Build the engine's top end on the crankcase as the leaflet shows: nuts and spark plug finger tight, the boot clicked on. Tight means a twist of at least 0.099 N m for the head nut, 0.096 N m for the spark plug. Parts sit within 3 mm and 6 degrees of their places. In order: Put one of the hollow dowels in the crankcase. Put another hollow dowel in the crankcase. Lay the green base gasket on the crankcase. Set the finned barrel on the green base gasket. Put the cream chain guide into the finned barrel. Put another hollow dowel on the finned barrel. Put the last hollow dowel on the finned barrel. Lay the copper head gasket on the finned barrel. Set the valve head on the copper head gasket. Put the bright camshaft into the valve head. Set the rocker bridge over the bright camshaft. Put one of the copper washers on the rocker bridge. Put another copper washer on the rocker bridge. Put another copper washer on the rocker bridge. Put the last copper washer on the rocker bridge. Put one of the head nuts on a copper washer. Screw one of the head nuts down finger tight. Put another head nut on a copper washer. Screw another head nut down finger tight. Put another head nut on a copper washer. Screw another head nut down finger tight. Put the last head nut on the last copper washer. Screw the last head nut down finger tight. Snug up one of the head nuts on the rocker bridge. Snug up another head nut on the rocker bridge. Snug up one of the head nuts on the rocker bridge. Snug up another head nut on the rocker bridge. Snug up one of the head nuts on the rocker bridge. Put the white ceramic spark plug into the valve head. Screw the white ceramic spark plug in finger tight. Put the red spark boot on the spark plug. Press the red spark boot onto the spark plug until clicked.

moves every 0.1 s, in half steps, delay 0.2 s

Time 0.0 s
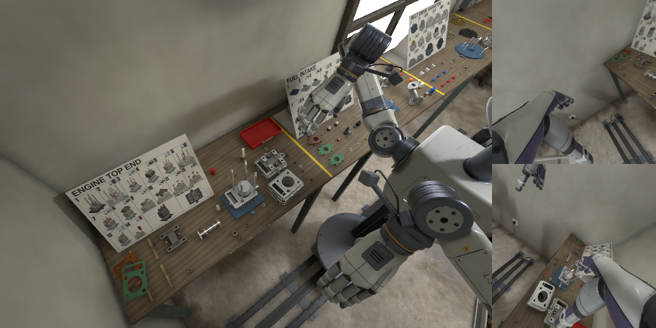C558 R549634366500600500420500440096t515488623i521606624m504606625r487607622l472604602e591630447 L544639269500600500580500560096t515512623i521394624m504394625r487393622l472396602e618626232

hold
R500496500 L500498500
R500488500e500488500 L500490500e500488500
R500478500e500476500 L500476500e500476500
R500466500e500464500 L500464500e500464500
R500454500e500456500 L500454500e500456500
R500444500e501446497 L500444500e501448502
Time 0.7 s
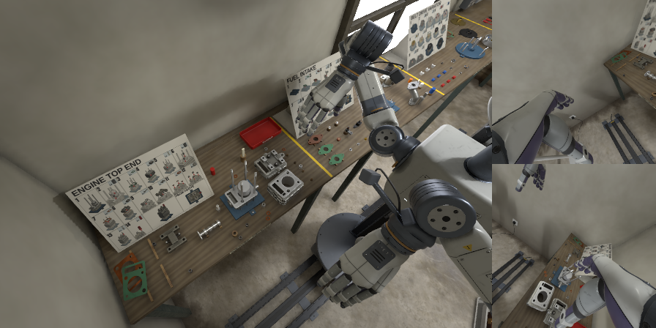C558 R549632366500600500420500440096t515488623i521606624m504606625r487607622l472604602e591628447 L544637270500600500580500560096t515512623i521394624m504394625r487393622l472396602e618624232

R500440500e501444497 L500440500e501446504
R500446500e501448497 L500446500e501450502
R500452500e500452500 L500452500e500454500
R500454500e500452500 L500452500e500452500
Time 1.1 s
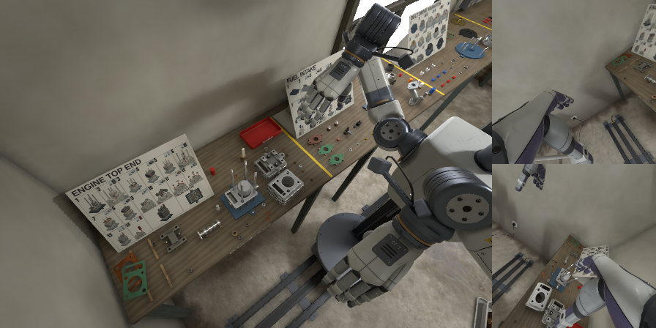C558 R549624366500600500420500440096t515488623i521606624m504606625r487607622l472604602e591619447 L544628269500600500580500560096t515512623i521394624m504394625r487393622l472396602e618615233

R500456500e501454502 L500454500e499454498
R500454500e500454500 L500454500e499452498
R500452500e500452500 L500454500e500452500
R500450500e500452500 L500452500e500450500
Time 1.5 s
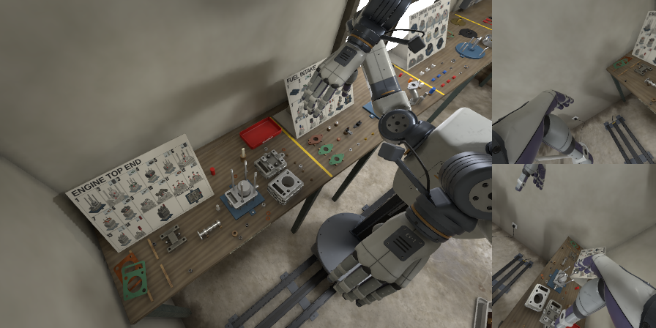C558 R549613366500600500420500440096t515488623i521606624m504606625r487607622l472604602e592609447 L544617269500600500580500560096t515512623i521394624m504394625r487393622l472396602e618606233

R500450500e500452500 L500450500e500452500
R500452500e500452500 L500452500e500452500
R500454500e500454500 L500454500e500454500
R500456500e500456500 L500456500e500454500
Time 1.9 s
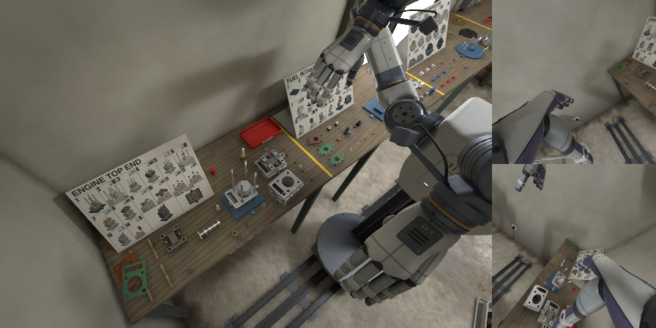C558 R549604366500600500420500440096t515488623i521606624m504606625r487607622l472604602e591600447 L544608269500600500580500560096t515512623i521394624m504394625r487393622l472396602e618596233

R500454500e500456500 L500454500e500454500
R500454500e500456500 L500454500e500454500
R500456500e500456500 L500456500e500456500
R500458500e500458500 L500458500e499458498
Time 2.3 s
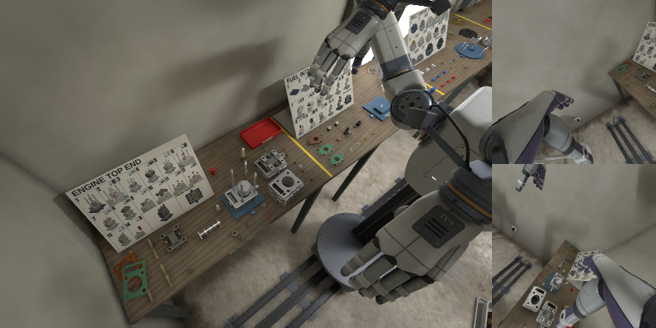C558 R549596366500600500420500440096t515488623i521606624m504606625r487607622l472604602e591591447 L544601269500600500580500560096t515512623i521394624m504394625r487393622l472396602e618588233

R500462500e499460503 L500462500e499458498
R500470500e497466505 L500468500e500462494
R500480500 L500480500e501474496
hold
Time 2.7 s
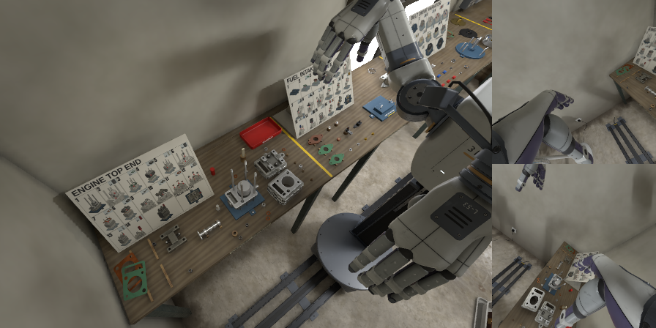C558 R549587366500600500420500440096t515488623i521606624m504606625r487607622l472604602e591583447 L544591270500600500580500560096t515512623i521394624m504394625r487393622l472396602e618579233

hold
hold
hold
hold
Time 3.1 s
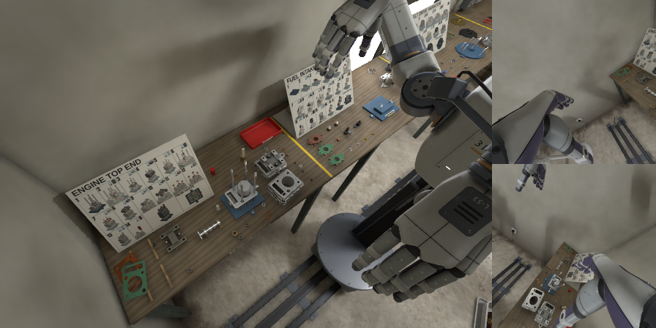C558 R549584366500600500420500440096t515488623i521606624m504606625r487607622l472604602e591580447 L544589270500600500580500560096t515512623i521394624m504394625r487393622l472396602e618576232

hold
B504500500
R500500500 B512500500
B522499500
B533499500
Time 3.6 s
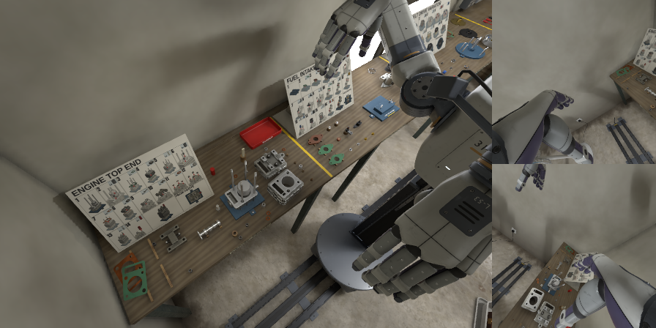C558 R549584366500600500420500440096t515488623i521606624m504606625r487607622l472604602e591580447 L544588269500600500580500560096t515512623i521394624m504394625r487393622l472396602e618576232

B543499500
B551498500
B557498500
B563499500
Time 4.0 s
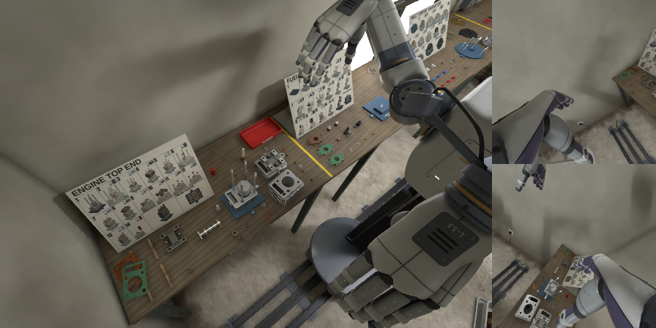C558 R537584357500600500420500440096t515488623i521606624m504606625r487607622l472604602e581580440 L532588261500600500580500560096t515512623i521394624m504394625r487393622l472396602e608576225

B568498500
B570498499
B571498499
B570498500
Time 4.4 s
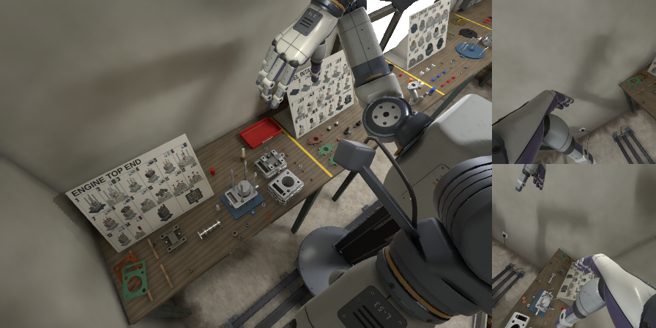C558 R515584342500600500420500440096t515488623i521606624m504606625r487607622l472604602e560580425 L510588245500600500580500560096t515512623i521394624m504394625r487393622l472396602e587576210

B569498500
B566498500
B560498500
B554499500
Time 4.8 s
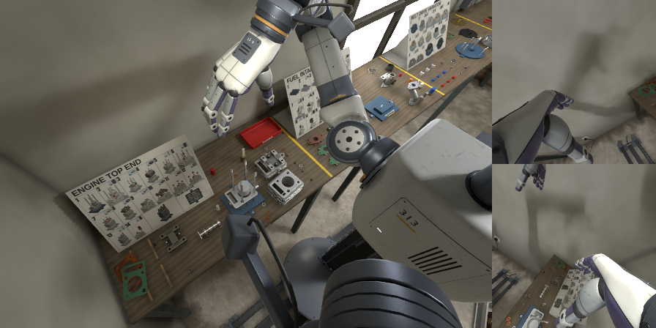C558 R491584324500600500420500440096t515488623i521606624m504606625r487607622l472604602e536580408 L485589228500600500580500560096t515512623i521394624m504394625r487393622l472396602e563576193

B547499500
B538499500
B528499500
B518499500
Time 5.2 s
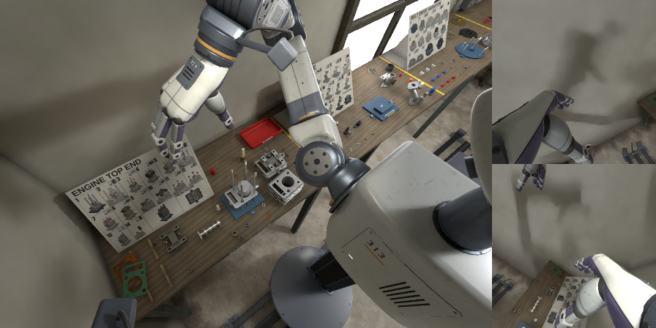C558 R473584311500600500420500440096t515488623i521606624m504606625r487607622l472604602e517580394 L467589215500600500580500560096t515512623i521394624m504394625r487393622l472396602e544576179

B508500500
B502500497
B499500491
B500500484
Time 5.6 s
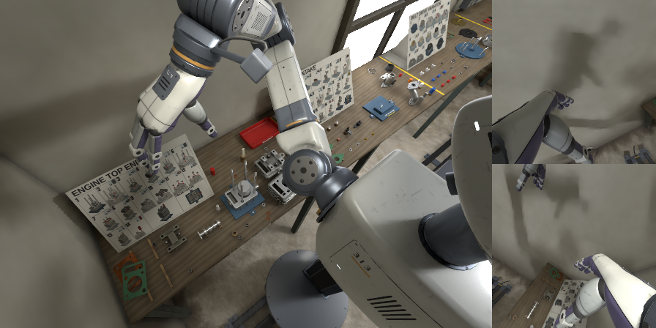C558 R467584308500600500420500440096t515488623i521606624m504606625r487607622l472604602e510580389 L462589211500600500580499560096t515512623i521394624m504394625r487393622l472396602e537576174

B500500477
B501500470
B501500464
B501500458
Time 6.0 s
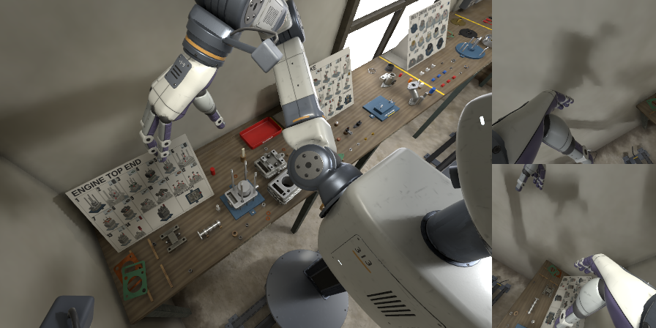C558 R470584313500600500418500443096t515488623i521606624m504606625r487607622l472604602e515580392 L461588217500600500582500557096t515512623i521394624m504394625r487393622l472396602e533576176

B500500451
B500500445
B500500440
B500500435
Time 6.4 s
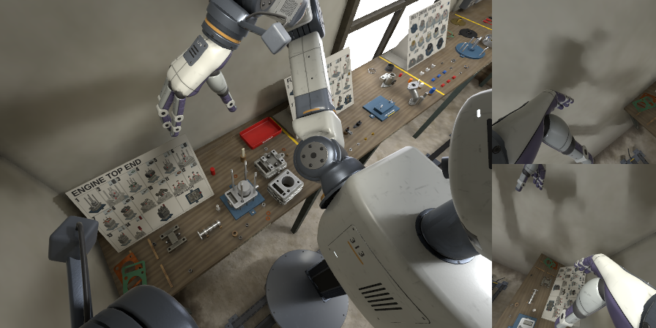C558 R474584325500600500412500453096t515488623i521606624m504606625r487607622l472604602e529580398 L453589231500600500588500547096t515512623i521394624m504394625r487393622l472396602e521576182

B500500431
B500500427
B500500422
B500500418
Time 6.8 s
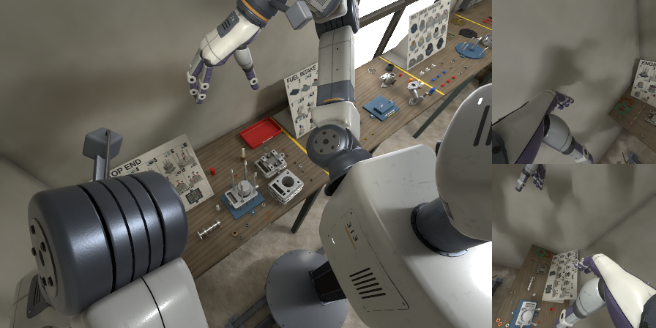C558 R486584346500600500404500473096t515488623i521606624m504606625r487607622l472604602e552580405 L446589258500600500596500527096t515512623i521394624m504394625r487393622l472396602e504576194

B500500416
B500500414
B500500413
B500500412
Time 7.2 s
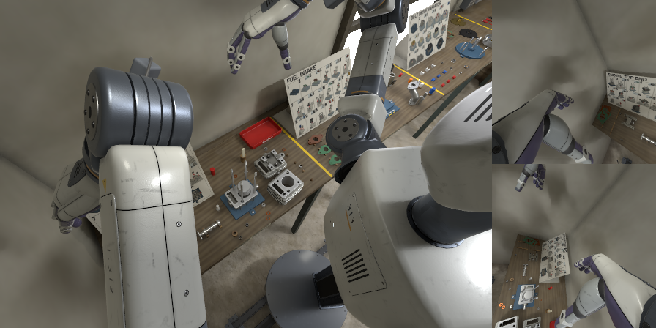C558 R502584363500600500400500493096t515488623i521606624m504606625r487607622l472604602e582580408 L445589285500600500600500507096t515512623i521394624m504394625r487393622l472396602e486576213

B500500411
B500500412
B500500412
B500500414
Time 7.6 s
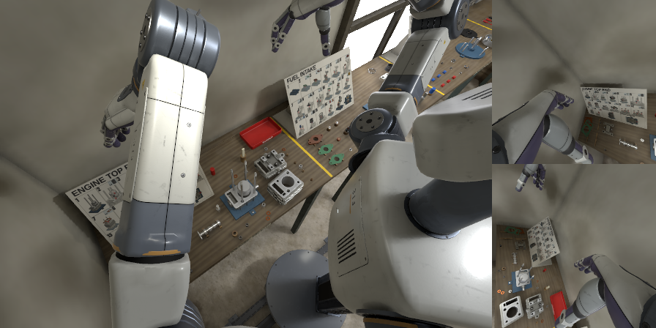C558 R529584381500600500402500522096t515488623i521606624m504606625r487607622l472604602e614581402 L452589322500600500598500478096t515512623i521394624m504394625r487393622l472396602e473576238

B500500415
B500500418
B500500421
B500500424
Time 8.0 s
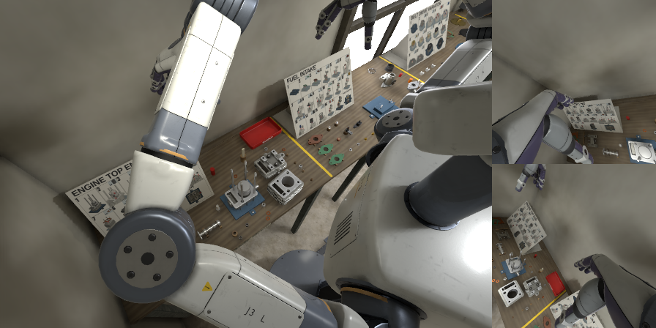C558 R556584389500600500411500545096t515488623i521606624m504606625r487607622l472604602e644581389 L467589352500600500589500455096t515512623i521394624m504394625r487393622l472396602e466576265

B500500428
B500500432
B500500437
B500500442
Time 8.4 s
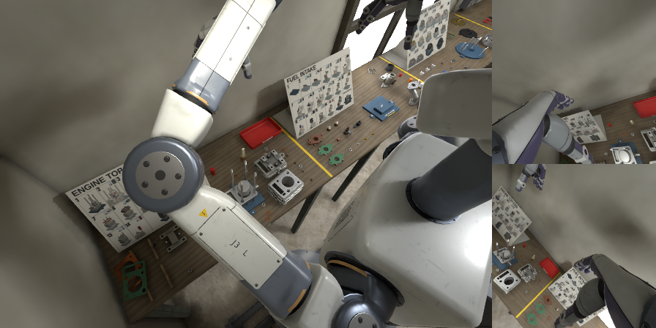C558 R578584391500600500421500562096t515488623i521606624m504606625r487607622l472604602e667581371 L483589371500600500579500438096t515512623i521394624m504394625r487393622l472396602e466576290

B500500447
B500500453
B500500460
B500500467
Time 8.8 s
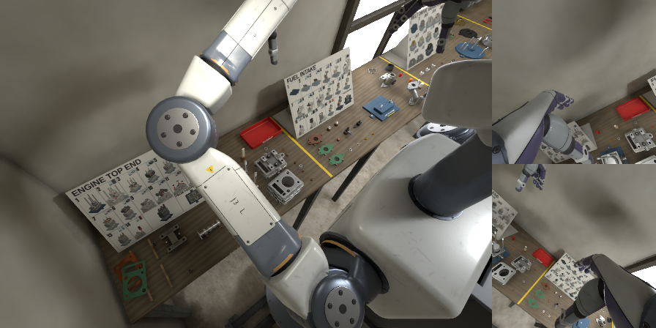C558 R599584389500600500434500575096t515488623i521606624m504606625r487607622l472604602e682580354 L503589387500600500566500425096t515512623i521394624m504394625r487393622l472396602e470576309

B500500473
B500500480
B500500487
B500500494
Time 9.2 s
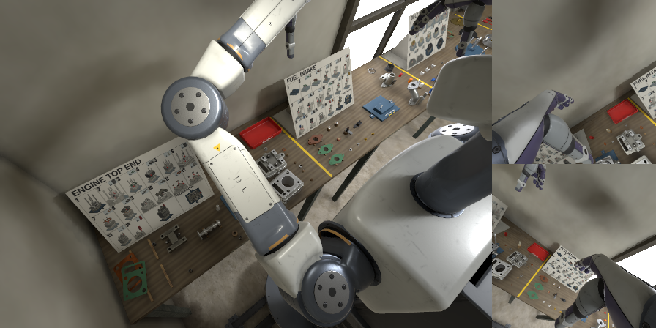C558 R609584386500600500441500581096t515488623i521606624m504606625r487607622l472604602e689580343 L512589393500600500559500419096t515512623i521394624m504394625r487393622l472396602e473576320

hold
hold
hold
E512502
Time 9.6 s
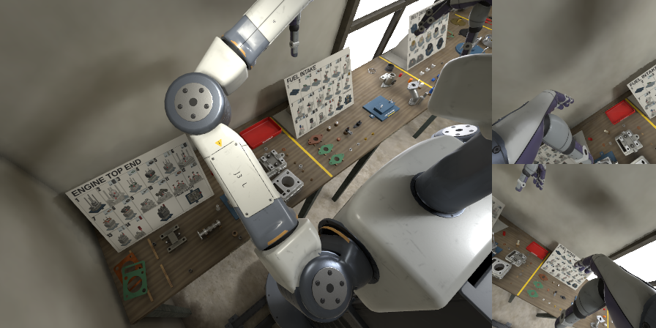C558 R611584386500600500443500582096t515488623i521606624m504606625r487607622l472604602e690580341 L515589395500600500557500418096t515512623i521394624m504394625r487393622l472396602e474576322

E536507
E570513
E603520
E631525
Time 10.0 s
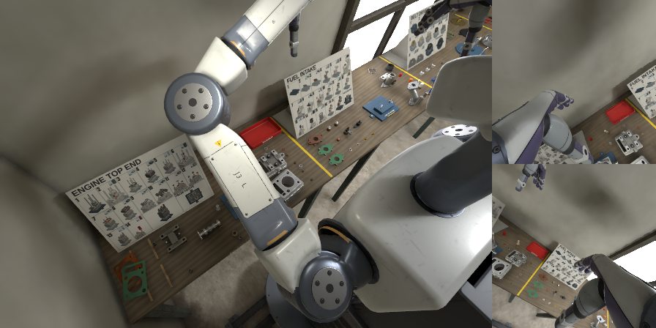C558 R611584386500600500443500582096t515488623i521606624m504606625r487607622l472604602e690580341 L515589395500600500557500418096t515512623i521394624m504394625r487393622l472396602e474576322

E647528
E650529
E642527
E621523
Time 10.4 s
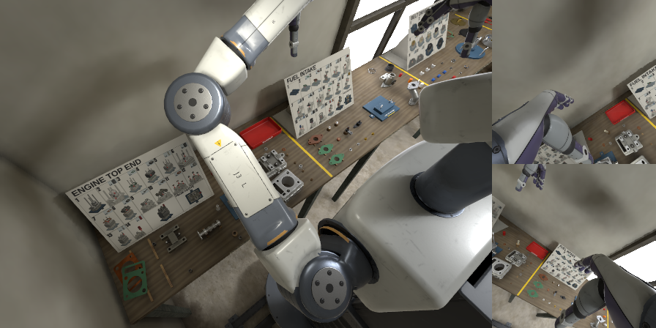C558 R611584386500600500443500582096t515488623i521606624m504606625r487607622l472604602e690580341 L515589395500600500557500418096t515512623i521394624m504394625r487393622l472396602e474576322

E590517
E554511
hold
hold
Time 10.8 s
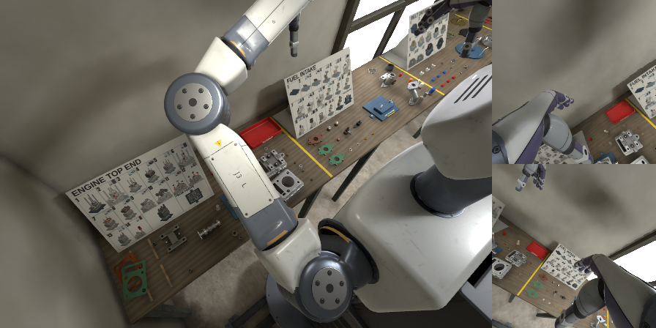C558 R611584386500600500443500582096t515488623i521606624m504606625r487607622l472604602e690580341 L515589395500600500557500418096t515512623i521394624m504394625r487393622l472396602e474576322

hold
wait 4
Lr500503501
Li501500500m501500500r500525500l501510505
Li502500500m502500500r501555484l504540505
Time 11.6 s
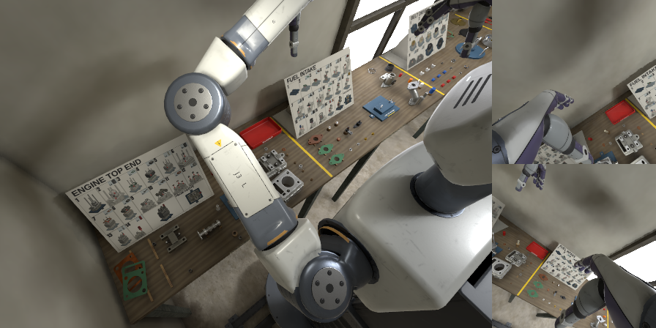C558 R611584386500600500443500582096t515488623i521606624m504606625r487607622l472604602e690580341 L515589395500600500557500418096t515512623i521394624m504394625r487393622l472396602e474576322

Li502500500r502558458l507562483
Lr502537446l506551456
Lr501512463l503523457
Lr501501485l500502474
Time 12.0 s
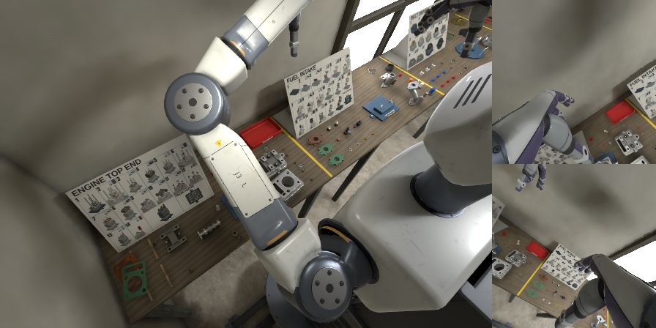C558 R611584386500600500443500582096t515488623i521606624m504606625r487607622l472604602e690580341 L515589395500600500557500418096t515512623i523395624m506394625r488448604l476438606e474576322

Lr501500496l500500494
L500502497500502500500t500494501i500509501m500507500l500500496
L497510489500506500500t500488501i500515501m500512500r500500499e483500486
L493520479500514500500t500486501i501514500m500512500e468506478
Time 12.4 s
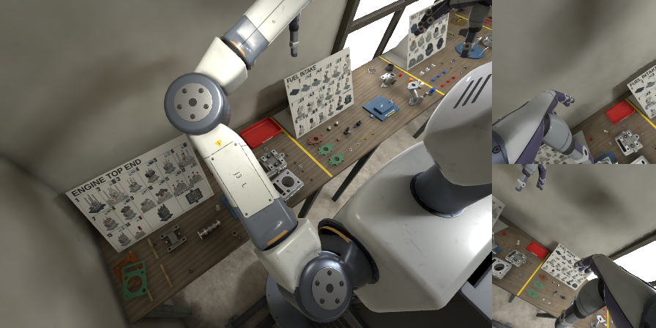C558 R611584386500600500443500582096t515488623i521606624m504606625r487607622l472604602e690580341 L515589395500600500557500418096t515512623i523394624m506394625r490460567l478461562e474576322

L488530467500520500500t500487500i501511500m500512500
L482536459500524500500t500487500i500512500m500512500
L477544453500530500500t500487500i500513500m500512500
L474550447500534500500t500487500i500512500m500512500
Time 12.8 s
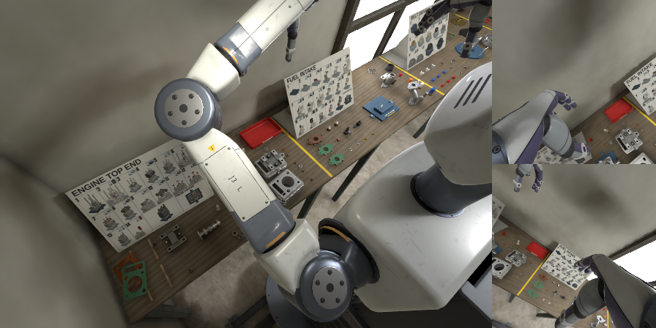C558 R611584386500600500443500582096t515488623i521606624m504606625r487607622l472604602e690580341 L514592391500600500551500414073t515497624i524411625m506408625r490460566l478461560e469577319

L474552444499538499500t500489500i500511500m500512500
L474552444499538499500t500491500i500505500m500511500
L473554443499540499500t500498500i500504500m500505500
L473552440500540500500t500497500m500503500
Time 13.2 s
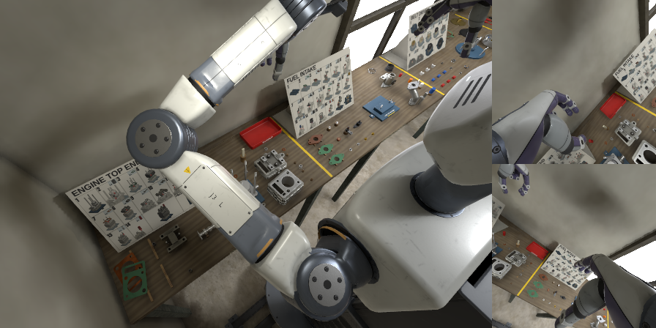C558 R611584386500600500443500582096t515488623i521606624m504606625r487607622l472604602e690580341 L509601382500600500531500405042t515482624i524427625m506424625r490460566l478461560e457587311

L473552437500540500500i500502500
L476552434500538500500t501490498i499505499m500506498r500500498l501499498
L476554434499538499500t500496499i500502499m500502499r500500499l501500500
L474556436499538499500t500501500i500499500m501499500r500500501
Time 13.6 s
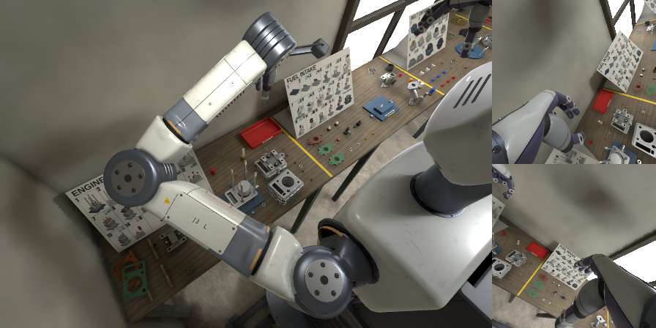C558 R611584386500600500443500582096t515488623i521606624m504606625r487607622l472604602e690580341 L504611370500600501506501400032t515477624i524431625m506430625r490460566l478461560e446598299

L473558440499538499500r500500501l500500501
L472560441500540500500
L473558443500540500500e481544410
L473556443500540500500
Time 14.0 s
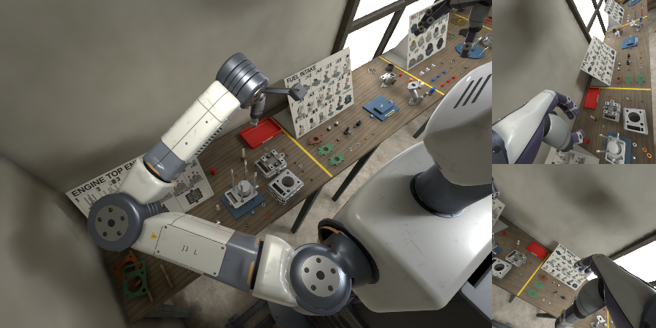C558 R611584386500600500443500582096t515488623i521606624m504606625r487607622l472604602e690580341 L500622358500600500480500402029t515475624i524432625m507431625r490460566l479461559e439610284

L473558440497538500500
L473562440497538500500
L474568439500538500500
L476572437500540500500
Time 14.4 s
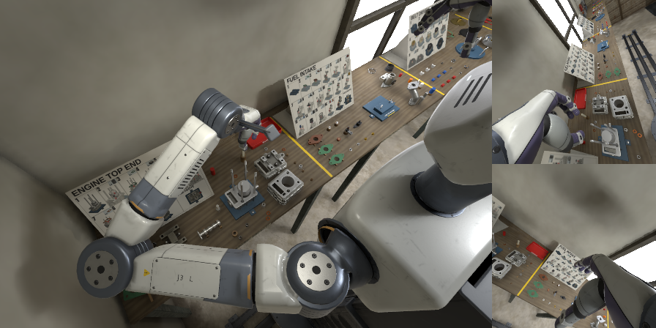C558 R611584386500600500443500582096t515488623i521606624m504606625r487607622l472604602e690580341 L495633347500600500456500410030t515476624i524431625m507430625r490460566l479461560e436618267

L479578437500540500500
L484586440500538500500
L487596443500534500500
L491602450500530500500
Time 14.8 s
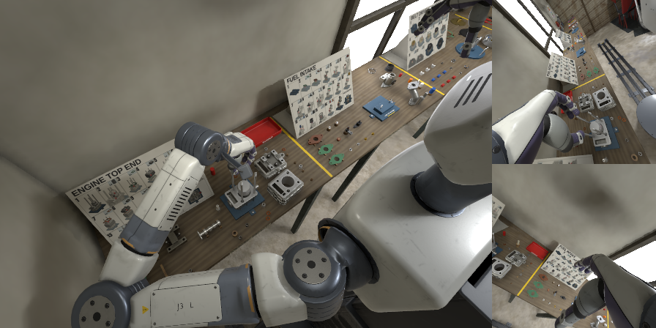C558 R611584386500600500443500582096t515488623i521606624m504606625r487607622l472604602e690580341 L490646335500600500434500425030t515476624i524431625m507430625r490460566l479461560e437624250

L497606462500524500500
L503610472500518500500
L510612479499512501500
L517614483499508501500
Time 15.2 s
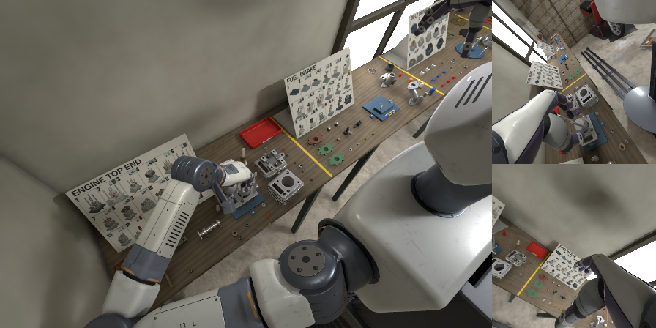C558 R611584386500600500443500582096t515488623i521606624m504606625r487607622l472604602e690580341 L488665325500600501420500440030t515476624i524431625m507430625r490460566l479461560e440627237

L520614489500506500500e507530502
L517614492500506500500
L513610496
L511602500
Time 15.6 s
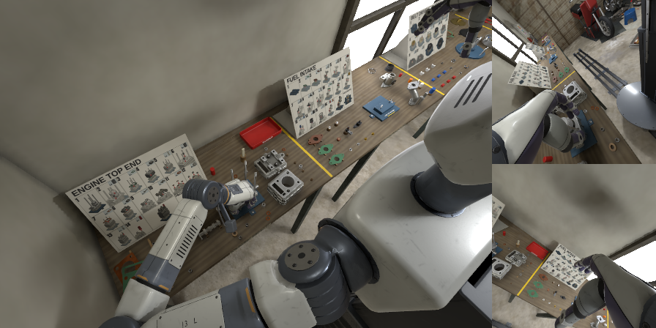C558 R611584386500600500443500582096t515488623i521606624m504606625r487607622l472604602e690580341 L491687322500600500417500445030t515476624i524431625m507430625r490460566l479461560e442632235

L508590506
L507584507
L505574509
L504568507
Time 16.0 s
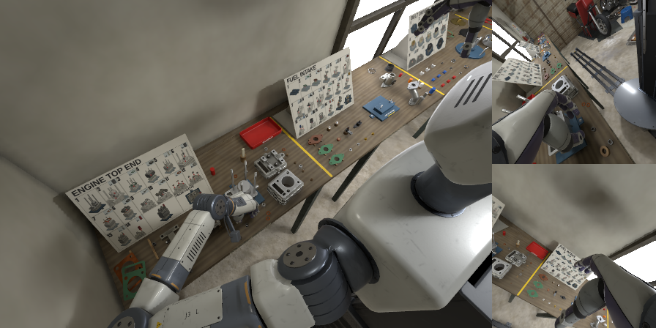C558 R611584386500600500443500582096t515488623i521606624m504606625r487607622l472604602e690580341 L493705322500600499416500446030t515476624i524431625m507430625r490460566l479461560e444640238

L504556507
L503548506
L504536504
L503526503
